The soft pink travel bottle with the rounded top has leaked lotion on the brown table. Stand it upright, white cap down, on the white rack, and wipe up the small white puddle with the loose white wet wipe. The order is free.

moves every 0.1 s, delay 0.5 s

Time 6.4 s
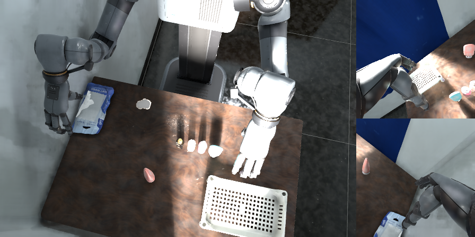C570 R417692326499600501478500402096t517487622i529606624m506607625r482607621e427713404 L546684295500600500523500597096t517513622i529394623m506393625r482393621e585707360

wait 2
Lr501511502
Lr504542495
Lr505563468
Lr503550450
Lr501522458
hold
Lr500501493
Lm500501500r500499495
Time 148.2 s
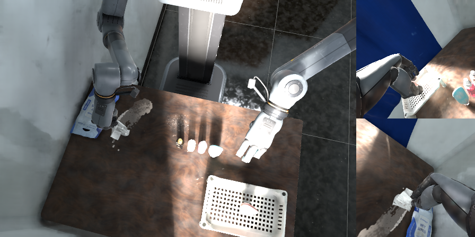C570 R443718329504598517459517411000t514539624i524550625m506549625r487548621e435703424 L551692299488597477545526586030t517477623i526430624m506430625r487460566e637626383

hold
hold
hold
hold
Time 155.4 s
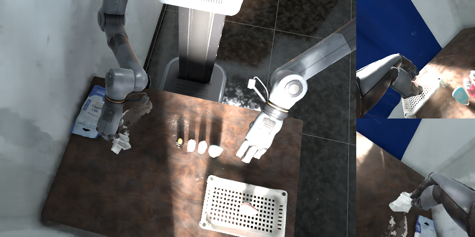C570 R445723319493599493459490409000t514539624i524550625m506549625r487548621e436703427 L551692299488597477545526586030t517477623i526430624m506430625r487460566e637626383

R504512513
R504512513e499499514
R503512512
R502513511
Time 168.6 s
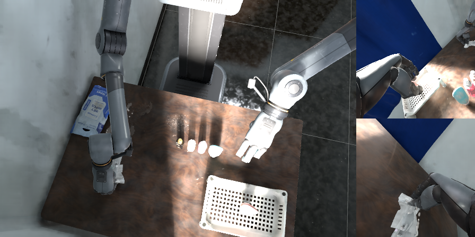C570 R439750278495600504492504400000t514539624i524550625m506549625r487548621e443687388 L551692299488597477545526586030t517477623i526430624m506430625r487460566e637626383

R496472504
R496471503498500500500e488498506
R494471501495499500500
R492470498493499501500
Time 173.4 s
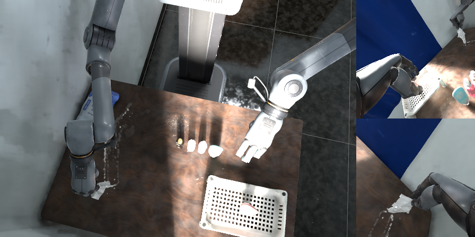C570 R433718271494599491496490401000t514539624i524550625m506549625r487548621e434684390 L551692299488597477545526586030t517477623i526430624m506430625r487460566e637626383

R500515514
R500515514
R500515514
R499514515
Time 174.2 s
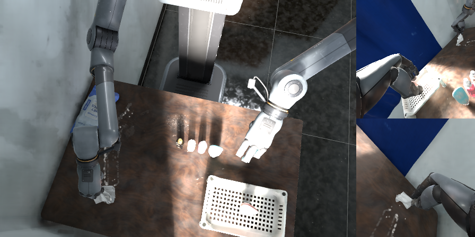C570 R434730273493599490500490401000t514539624i524550625m506549625r487548621e436685390 L551692299488597477545526586030t517477623i526430624m506430625r487460566e637626383

R498510517
R497508519
R496506521
R496504521
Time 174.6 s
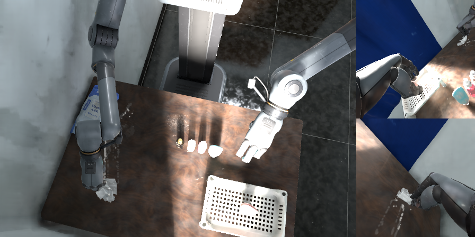C570 R433736281493599490500490401000t514539624i524550625m506549625r487548621e435691399 L551692299488597477545526586030t517477623i526430624m506430625r487460566e637626383

R496504521
R496505521
R496504522
R497504522
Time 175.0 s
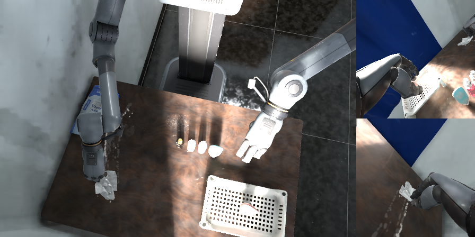C570 R432740288493599490500490401000t514539624i524550625m506549625r487548621e433694405 L551692299488597477545526586030t517477623i526430624m506430625r487460566e637626383

R497504522500501500500
R497503521500503500500
R498503521501503501500
R500503522501503501500
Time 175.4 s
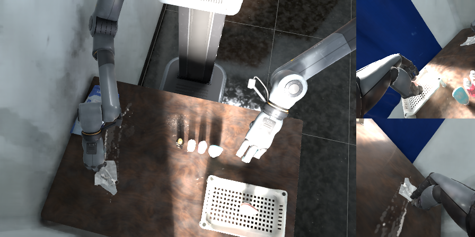C570 R430742297493599490500490401000t514539624i524550625m506549625r487548621e431698414 L551692299488597477545526586030t517477623i526430624m506430625r487460566e637626383

R500503522500503501500
R499503521500503501500
R499503521500503501500
R500503522501504501500
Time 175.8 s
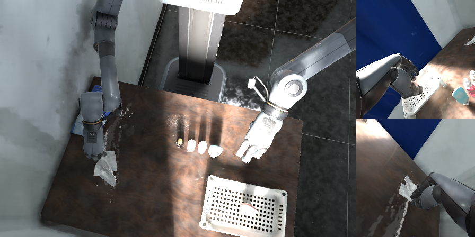C570 R429743307492599490497489401000t514539624i524550625m506549625r487548621e430700423 L551692299488597477545526586030t517477623i526430624m506430625r487460566e637626383

R501503522501505501500e503502520
R502503522501507501500
R502503522501509500500
R503502521500510499500
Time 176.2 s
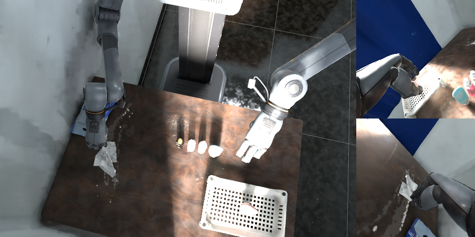C570 R428744316490599490493489401000t514539624i524550625m506549625r487548621e431702433 L551692299488597477545526586030t517477623i526430624m506430625r487460566e637626383

R504502521500510500500
R505502521501510500500
R506502521501510500500
R507502520501510500500
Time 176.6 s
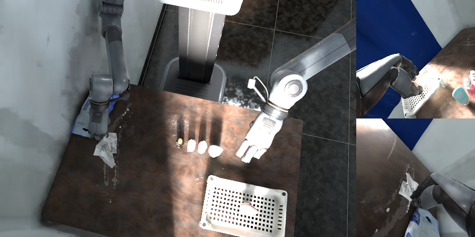C570 R429746327488599492482490402000t514539624i524550625m506549625r487548621e435704444 L551692299488597477545526586030t517477623i526430624m506430625r487460566e637626383

R509502519501510500500
R511502518501511499500
R514503516500511498500
R516503514500511498500
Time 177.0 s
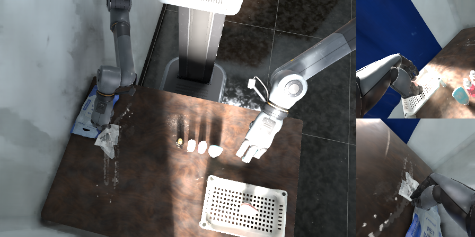C570 R430746335488599494469491405000t514539624i524550625m506549625r487548621e441705450 L551692299488597477545526586030t517477623i526430624m506430625r487460566e637626383

R517502513500511498500e511500507
R517502514500511498500e503499508
R515502513500510498500e506499507
R509501508500506499500
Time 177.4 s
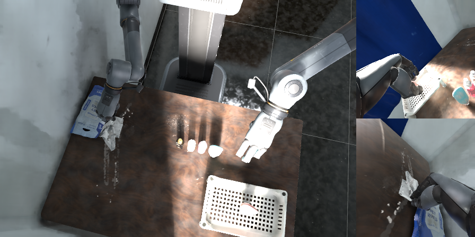C570 R435747344488599497454492412000t514539624i524550625m506549625r487548621e449706456 L551692299488597477545526586030t517477623i526430624m506430625r487460566e637626383

hold
hold
hold
hold
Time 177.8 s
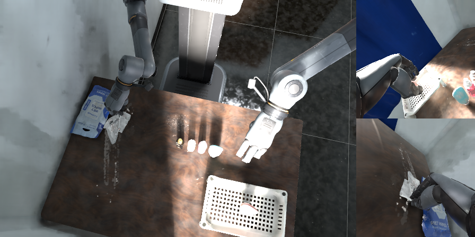C570 R442748350491600498439493421000t514539624i524550625m506548625r487548621e455707460 L551692299488597477545526586030t517477623i526430624m506430625r487460566e637626383

R506501507500501500500
R513501514
R515501517500501500500
R515501517
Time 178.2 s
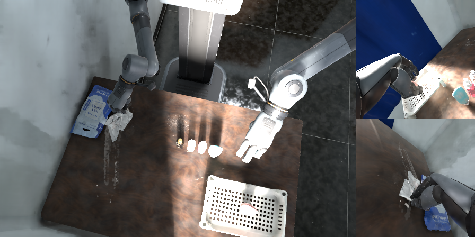C570 R444748351491600498437493423000t514539624i524550625m506548625r487548621e457706461 L551692299488597477545526586030t517477623i526430624m506430625r487460566e637626383

R514501517
R513501517
R512501515
R510501513
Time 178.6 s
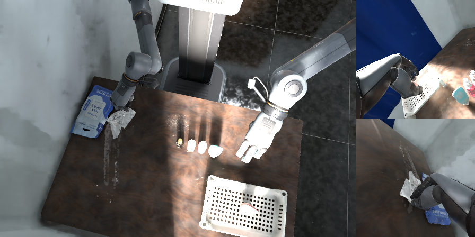C570 R447748355491600498436493424000t514539624i524550625m506548625r487548621e458706463 L551692299488597477545526586030t517477623i526430624m506430625r487460566e637626383

R506500508
R502500502
hold
hold
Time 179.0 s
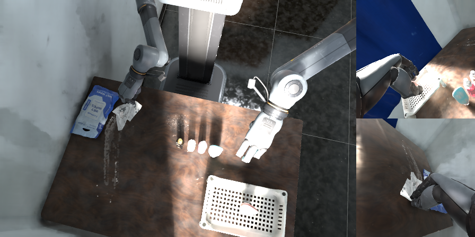C570 R454749364491600498435493424000t514539624i524550625m506548625r487548621e462703472 L551692299488597477545526586030t517477623i526430624m506430625r487460566e637626383

hold
hold
hold
hold
